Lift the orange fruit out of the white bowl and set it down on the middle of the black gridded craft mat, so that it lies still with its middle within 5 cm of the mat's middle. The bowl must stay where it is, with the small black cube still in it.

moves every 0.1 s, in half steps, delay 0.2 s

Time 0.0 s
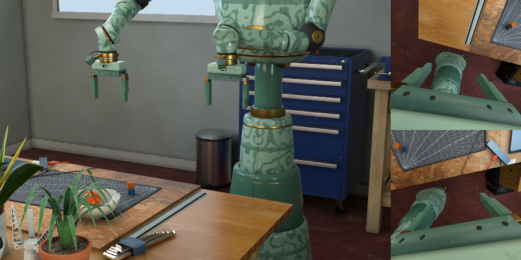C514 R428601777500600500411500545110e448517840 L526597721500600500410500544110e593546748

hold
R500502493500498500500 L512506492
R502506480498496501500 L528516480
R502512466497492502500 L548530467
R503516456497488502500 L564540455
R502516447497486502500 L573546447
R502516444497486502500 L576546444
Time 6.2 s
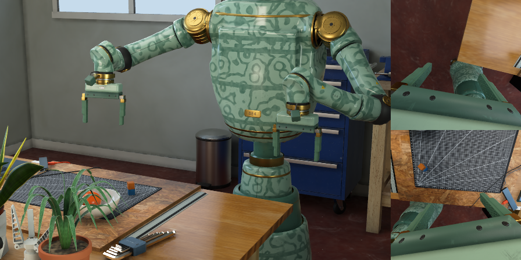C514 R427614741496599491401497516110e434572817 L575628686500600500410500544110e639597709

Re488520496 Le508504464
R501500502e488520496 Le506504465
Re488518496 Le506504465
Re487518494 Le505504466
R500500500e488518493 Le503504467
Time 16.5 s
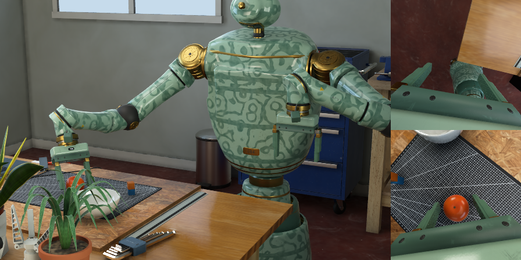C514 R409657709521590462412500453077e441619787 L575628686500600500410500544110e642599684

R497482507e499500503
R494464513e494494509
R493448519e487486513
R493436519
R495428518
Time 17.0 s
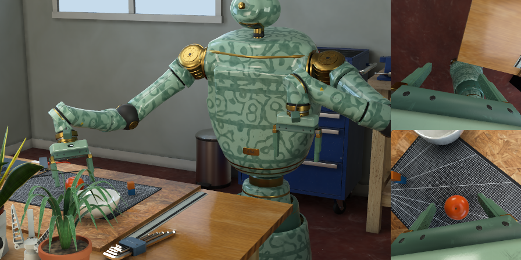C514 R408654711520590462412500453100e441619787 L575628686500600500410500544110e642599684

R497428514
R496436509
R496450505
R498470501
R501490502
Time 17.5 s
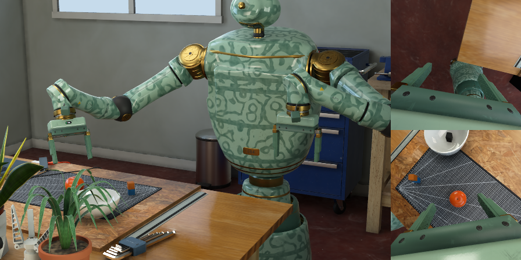C514 R407636714520590462412500453100e435611791 L575628686500600500410500544110e642599684

hold
hold
hold
hold
hold
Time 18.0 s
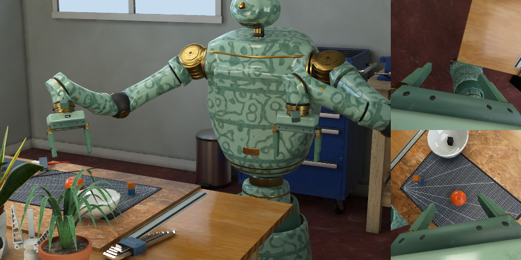C514 R406633715521590462412500453100e434609791 L575628686500600500410500544110e642599684

hold
hold
hold
hold
hold
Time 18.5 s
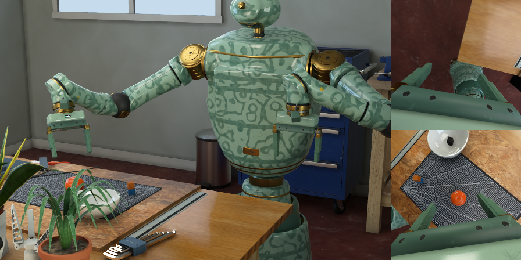C514 R406633715521590462412501453100e434609791 L575628686500600500410500544110e642599684

done
